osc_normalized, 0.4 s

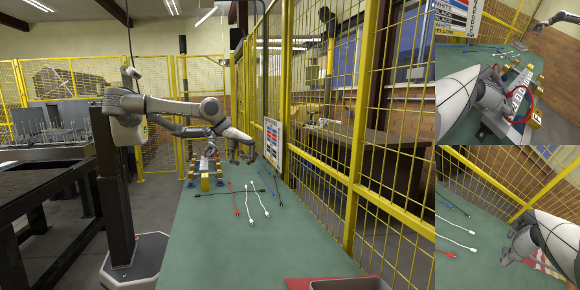R 562 -746 1117, 0 -1 -100, 96 -27 1, 12, tips 16 30 122, 18 71 124, 7 47 80, -11 43 71. L 512 32 945, -68 -51 -52, -62 78 4, 0, tips 18 -40 123, 19 -64 123, 7 -49 68, -11 -46 60. Base. Camera 342 -1488 1369, 17 96 -22, 98 -18 -4

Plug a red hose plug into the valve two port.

[0.129, 0.220, -0.068, -0.266, -0.106, 0.232, 0.75, 0.000, 0.000, 0.000, 0.000, 0.000, 0.000, 0.000, 0.000, 0.000, 0.000, 0.000, 0.000, 0.023, 0.018, 0.043, 0.000, 0.000, 0.000, 0.74, -0.026, 0.193, 0.053, -0.033, -0.159, 0.060, 0.000, 0.010, 0.064, 0.000, 0.015, 0.058, 0.000, 0.000, 0.000]
